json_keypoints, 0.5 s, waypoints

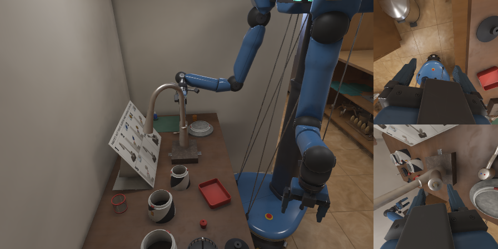R 512 -206 184, 20 68 -71, -20 -68 -71, 56. L 331 520 146, 0 0 -100, 78 -62 0, 94. Base. Camera 803 867 780, -24 -82 -51, -95 30 -4
{"right": {"points": [488.3, -287.3, 268.2, 520.1, -180.0, 210.5, 504.8, -231.5, 156.6]}, "left": {"points": [331.6, 520.2, 266.2, 375.8, 484.7, 146.1, 286.6, 555.6, 146.3]}, "base": [0.0, 0.0, 0.000]}

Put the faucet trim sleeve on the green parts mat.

{"right": {"points": [491.0, -278.6, 258.5, 522.6, -171.2, 200.9, 507.5, -222.6, 147.0]}, "left": {"points": [331.8, 520.3, 266.3, 376.1, 484.8, 146.2, 286.9, 555.7, 146.4]}, "base": [0.0, 0.1, 0.000]}
